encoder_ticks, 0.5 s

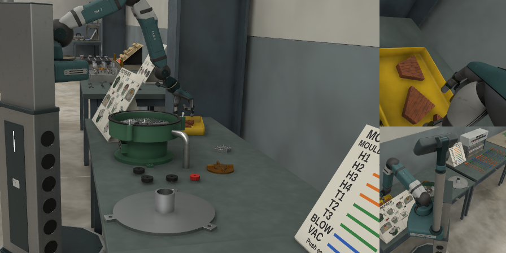R joints 32 54 108 -20 -5, 544 -286 70, 0 -6 -100, 88 -46 3, 42, tips 15 8 125, 15 85 126, 6 43 74. Torso joints 705. Base. Camera -1051 -1525 482, 78 59 -23, 61 -79 4
2410,2658,3276,1816,1989,42,15,8,125,15,85,126,6,43,74,705,0,0,2048

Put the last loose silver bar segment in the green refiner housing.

2566,2667,3233,1847,2115,42,15,7,125,15,86,126,6,43,75,705,0,0,2048
